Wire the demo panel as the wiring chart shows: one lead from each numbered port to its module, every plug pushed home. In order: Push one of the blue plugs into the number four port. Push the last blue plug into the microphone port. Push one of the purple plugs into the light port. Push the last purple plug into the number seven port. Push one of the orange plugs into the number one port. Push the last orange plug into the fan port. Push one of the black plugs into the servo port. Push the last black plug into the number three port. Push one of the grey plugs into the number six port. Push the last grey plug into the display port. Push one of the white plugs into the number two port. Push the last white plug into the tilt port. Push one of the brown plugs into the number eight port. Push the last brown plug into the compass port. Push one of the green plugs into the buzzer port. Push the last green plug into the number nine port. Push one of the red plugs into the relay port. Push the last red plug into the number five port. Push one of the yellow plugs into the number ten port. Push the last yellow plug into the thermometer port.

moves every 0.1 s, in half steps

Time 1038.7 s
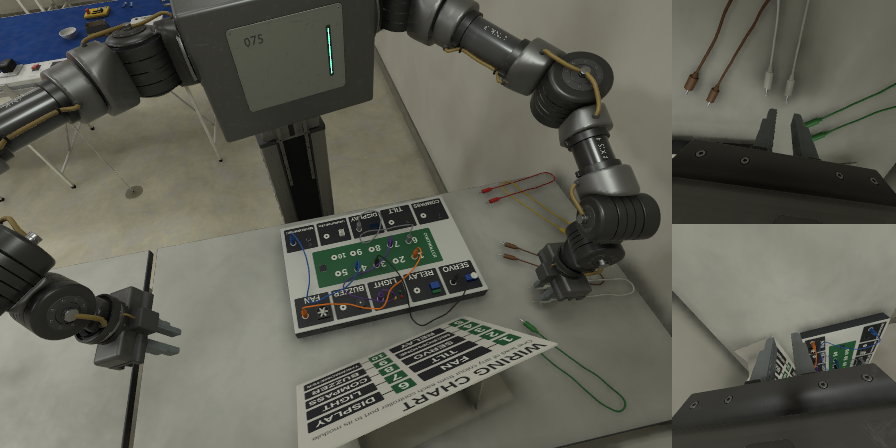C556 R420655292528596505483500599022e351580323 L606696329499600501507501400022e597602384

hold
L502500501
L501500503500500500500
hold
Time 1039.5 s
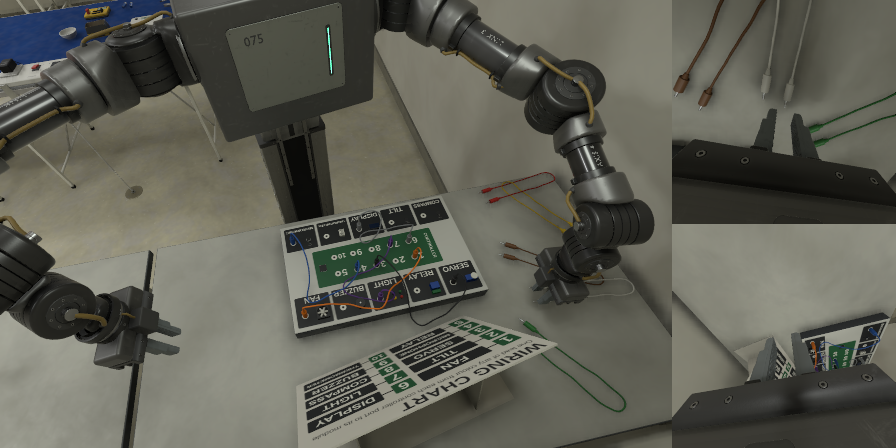C556 R420654292528596505483500599022e351580323 L607700329499600500508500400022e595604383

L499544497501498498500
L500540500
L501530498
L500518500
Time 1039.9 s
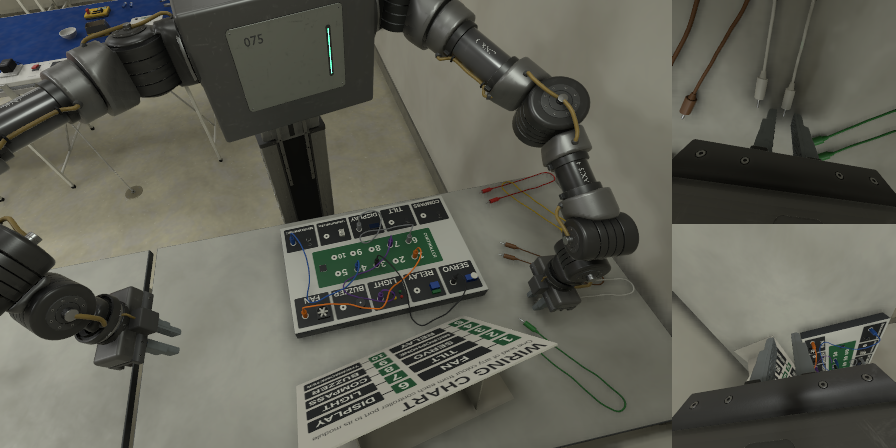C556 R420655292528596505483500599022e351580323 L607708329500600501509501400022e591610380

L499510502
L500504500
hold
hold
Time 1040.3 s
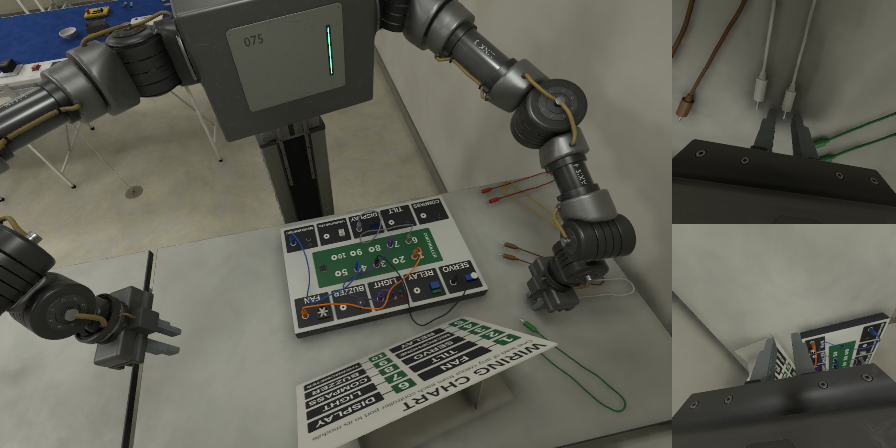C556 R420654292528596505483500599022e351580323 L607709329500600501509501400022e590611380

L500500500500500500478
hold
hold
hold
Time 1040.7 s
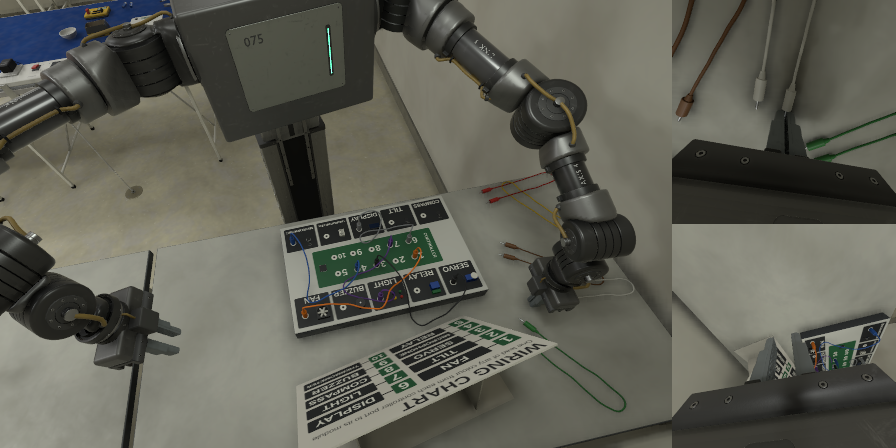C556 R420655292528596505483500599022e351580323 L607709329500600501509501400002e590611380

hold
hold
hold
hold
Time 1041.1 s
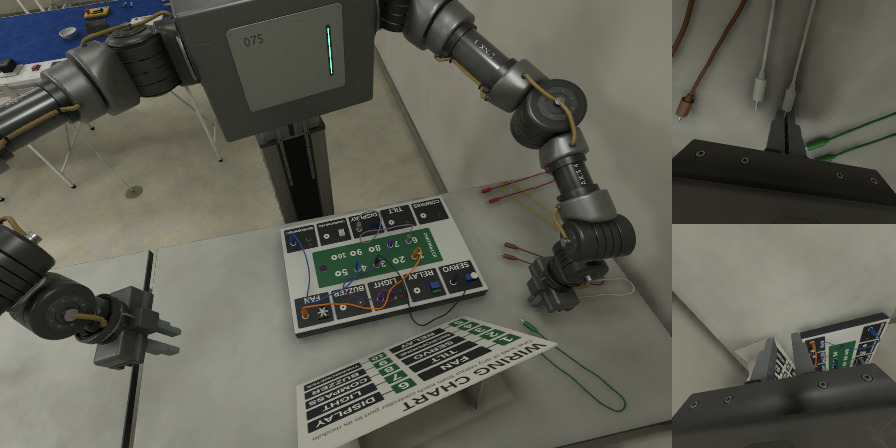C556 R420655292528596505483500599022e351580323 L607709329500600501509501400002e590611380

R500500500495494502505 L500492500
R500500500489486506500 L497482501500504500500
R502500501483474515500e522478487 L493466502499512497500
R504498501481462522500e536458480 L487452501500522494500
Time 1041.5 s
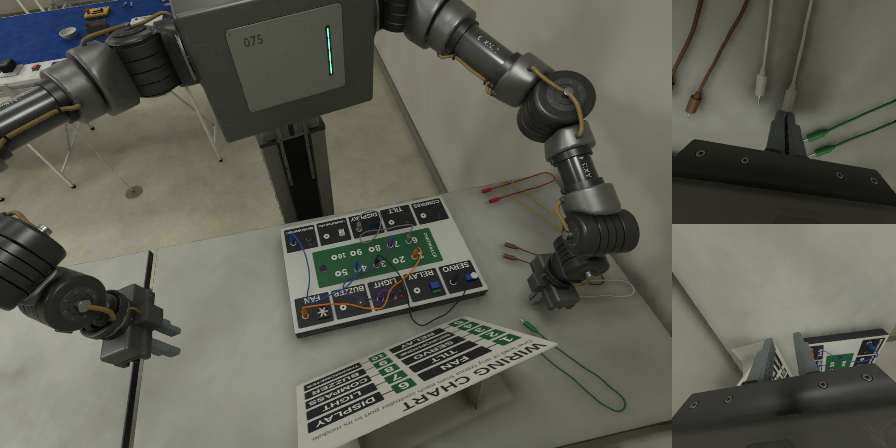C556 R420655292521598500469506595027e352578322 L606704329502600500503500400002e593608382

R517496507485450528500e564438467 L478440502501536487500
R532496512492446531500e589434459 L471434504498548484500
R557494520502446529500e618432456 L464430505496560481500e531436521
R580492527510446525500e637446457 L460430504495566479500
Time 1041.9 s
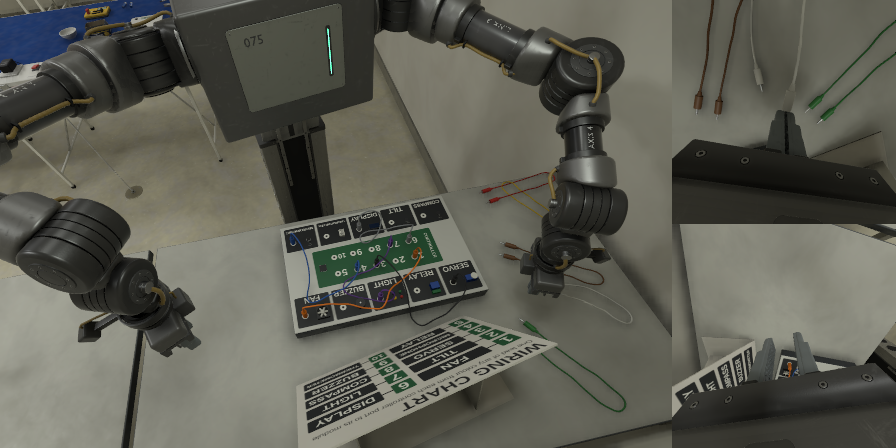C556 R429654295501600501435500576027e370565314 L599690330514599495466500406002e600597386

R605488534519446518500e656456464 L456432502491568479500
R621488541525448512500e661462477 L454438503486568480500
R630488542529450503500e651476488 L453448505484568481500
R631486544533452493500e633496496 L455458506479566481500
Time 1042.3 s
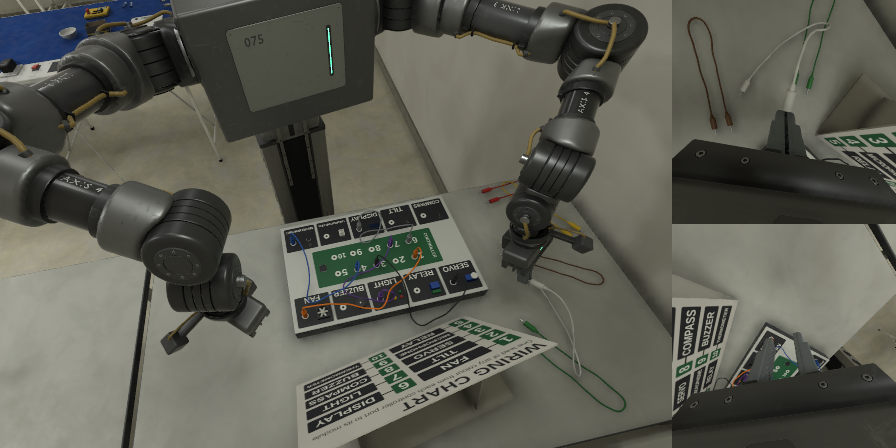C556 R454651303491598518412484545027e403557309 L590678330522594476425500433002e605586391

R629488544534454483500e611510500 L451470505475566482500
R628490541534456474500e595516505 L449480504473566485500
R626492540531458465500e574528503 L447486503470564488500
R627492539525460458500e558538501 L449488504469564492500
